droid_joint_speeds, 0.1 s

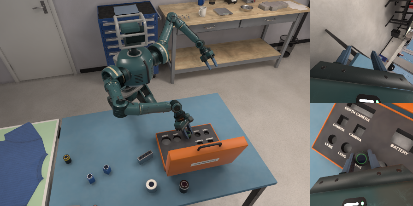R joints 98 30 -100 86 -106 64 53, 614 -117 866, 49 8 -87, 16 -99 0, 38. L joints 34 132 -60 121 132 -16 -114, 357 524 918, 70 0 -71, 71 -1 70, 60. Torso joints 268. Base. Camera 1025 -789 1857, -52 51 -69, 71 70 -3

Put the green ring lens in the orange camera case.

[-0.01, 0.01, 0.00, 0.01, -0.02, -0.03, 0.01, 0.53, -0.01, 0.00, 0.00, 0.00, 0.00, 0.00, 0.00, 0.46, 0.000, 0.000, 0.000, 0.00]
